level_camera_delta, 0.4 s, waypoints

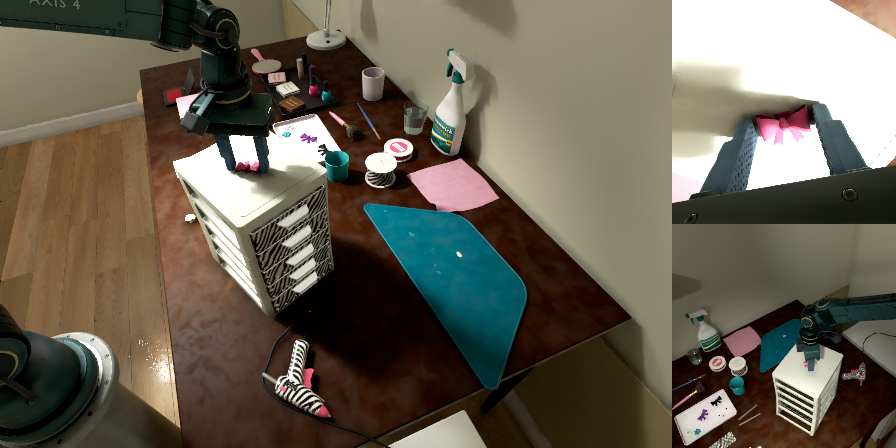R -165 413 505, -1 100 0, -99 -1 14, 48. Camera 1463, -3 75 66, 100 4 0

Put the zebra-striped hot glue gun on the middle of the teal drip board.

R500492500500500500518
